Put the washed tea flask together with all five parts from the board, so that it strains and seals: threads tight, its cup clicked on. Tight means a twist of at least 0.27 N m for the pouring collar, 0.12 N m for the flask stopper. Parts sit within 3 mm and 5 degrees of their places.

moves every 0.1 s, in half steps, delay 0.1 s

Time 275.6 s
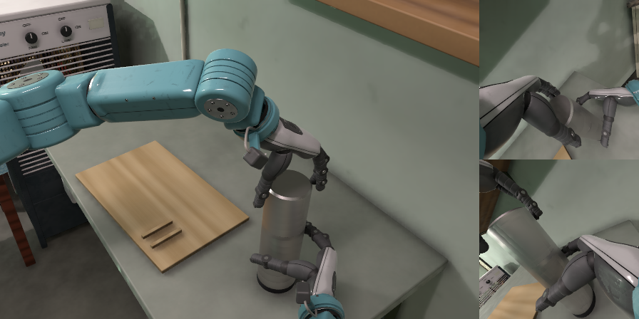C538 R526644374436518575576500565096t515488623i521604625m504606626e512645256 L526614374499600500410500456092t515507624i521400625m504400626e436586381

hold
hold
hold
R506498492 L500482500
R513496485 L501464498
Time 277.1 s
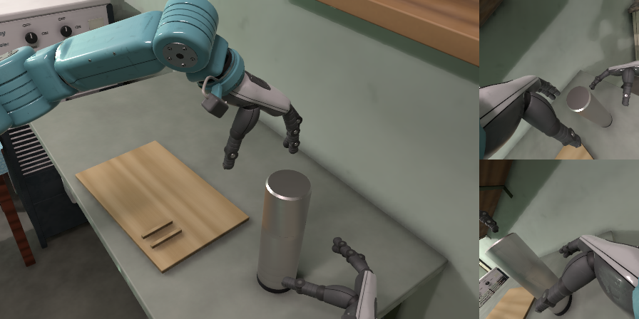C538 R539641359436518575576500565096t515487623i521606624m504606626e518644245 L513600380500600501410500456091t515507624i521400625m504400626e427580386

R519490461 L437498522
R518490460 L437500522
R516488459 L436500520
R515488458 L439498517
R512488458 L442498514
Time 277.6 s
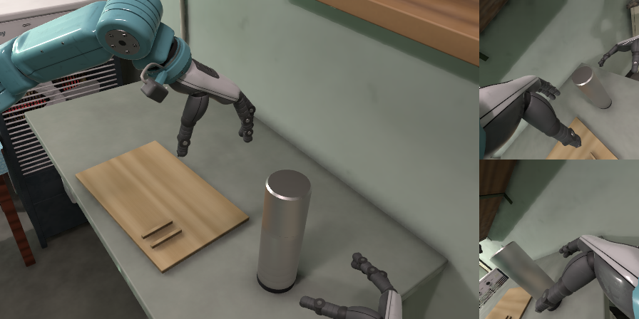C538 R544638349437518575576500564096t515487623i521606624m504606626e520644237 L495599386500600500410500456091t515507624i521400625m504400626e411582393

R509488458 L444502513
R506486458 L444500513
R504486461 L446500512
R501488464 L448498511
R501490467 L455500509
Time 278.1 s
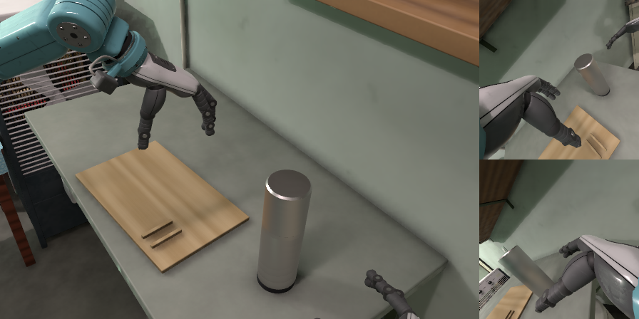C538 R546635339437518575576500564096t515487623i521606624m504606626e521643227 L482599389500600500410500456091t515507624i521400625m504400626e396584396

R500490472 L461500506
R502492476 L468502504e464494499
R502494486 L481502505e477496499
R500498494 L493500502
hold
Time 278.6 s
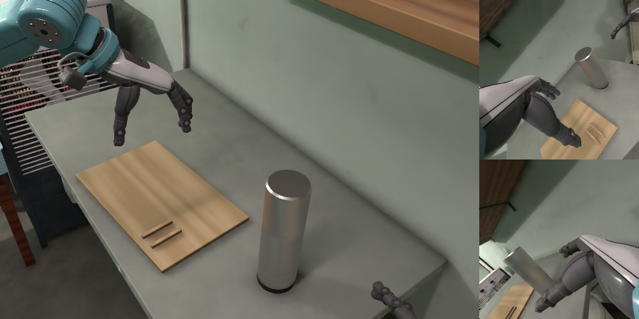C538 R546632332436518575576500565096t515487623i521606624m504606626e521643221 L472600390499600500410499456091t515507624i521400625m504400626e387584396

hold
hold
hold
hold
hold
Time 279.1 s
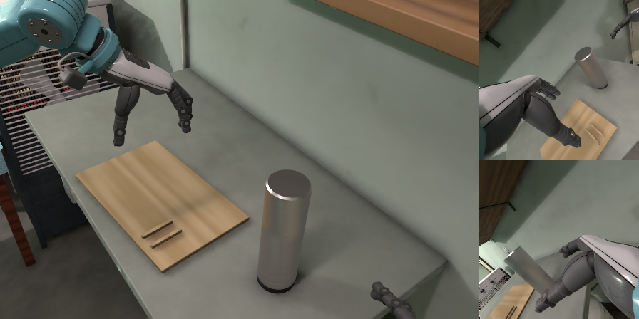C538 R546632332436518575576500565096t515487623i521606624m504606626e521643221 L472600390499600500410499456091t515507624i521400625m504400626e387584396

hold
hold
hold
hold
hold
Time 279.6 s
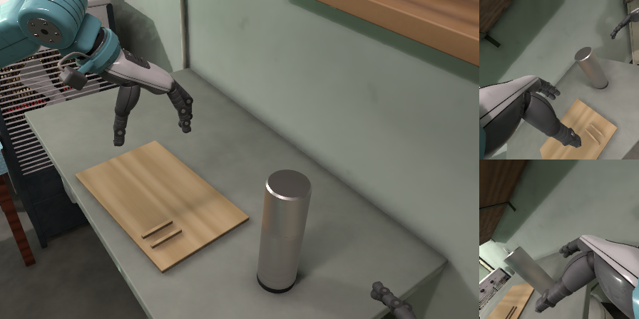C538 R546632332436518575576500565096t515487623i521606624m504606626e521643221 L472600390499600500410499456091t515507624i521400625m504400626e387584396

done
